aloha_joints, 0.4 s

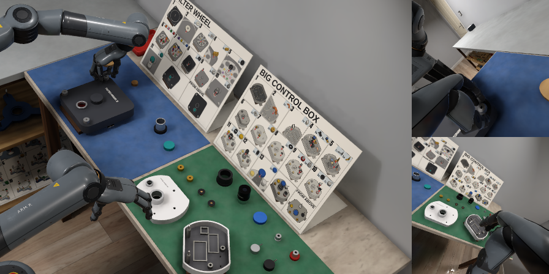R joints 75 120 -62 120 -78 60 -156, 465 -317 1095, 0 0 -100, 100 0 0, 96, tips 17 -13 122, 29 106 123, 6 107 125, -18 107 121. L joints 88 51 -95 51 118 -115 -166, 590 369 930, 0 0 -100, 100 -3 0, 29, tips 16 -25 123, 26 -70 125, 6 -70 124, -13 -41 65. Torso joints 600. Base. Camera 291 -1117 2180, 30 64 -71, 93 -35 8
[1.531, 0.884, -1.660, 0.889, 2.058, -2.008, -2.897, 0.30, 0.016, -0.025, 0.123, 0.026, -0.070, 0.125, 0.006, -0.070, 0.124, -0.013, -0.041, 0.065, 1.315, 2.100, -1.077, 2.099, -1.362, 1.049, -2.718, 1.00, 0.017, -0.013, 0.122, 0.029, 0.106, 0.123, 0.006, 0.107, 0.125, -0.018, 0.107, 0.121, 0.600, 0.000, 0.000, 0.000]

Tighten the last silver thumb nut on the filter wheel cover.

[1.496, 0.890, -1.595, 0.748, 2.221, -1.989, -2.552, 0.31, 0.017, -0.024, 0.123, 0.026, -0.070, 0.125, 0.006, -0.069, 0.124, -0.013, -0.041, 0.066, 1.316, 2.101, -1.077, 2.099, -1.362, 1.050, -2.718, 1.00, 0.017, -0.013, 0.122, 0.029, 0.106, 0.124, 0.006, 0.107, 0.125, -0.018, 0.107, 0.121, 0.599, 0.000, 0.000, 0.000]
